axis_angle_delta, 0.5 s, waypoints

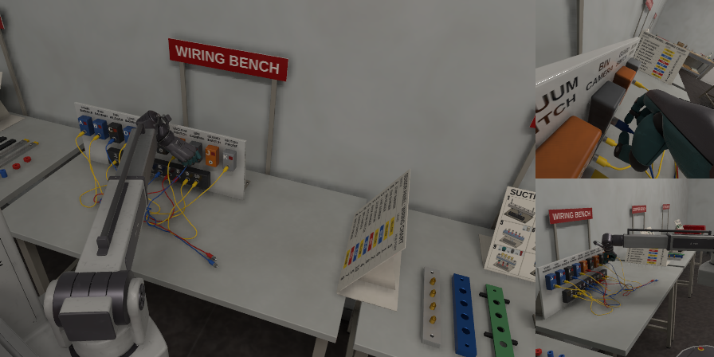R 710 387 166, 28 9 -96, 30 -95 0, 0, tips 15 33 105, 19 62 104, 7 32 70, -8 29 65, -18 31 57. Base. Camera -210 -567 1047, 68 44 -58, 58 -81 6

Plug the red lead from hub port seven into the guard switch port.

position: -4.6 -3.0 3.2; rotation: 0.08 -0.21 -0.97 2.9; gripper: 1.0; thumb: 0.2 -0.6 0.0; index: -0.2 0.6 0.1; middle: 0.0 0.3 1.2; ring: 0.0 0.2 1.2; little: 0.0 0.1 1.3
base: 0.0 0.0 0.0
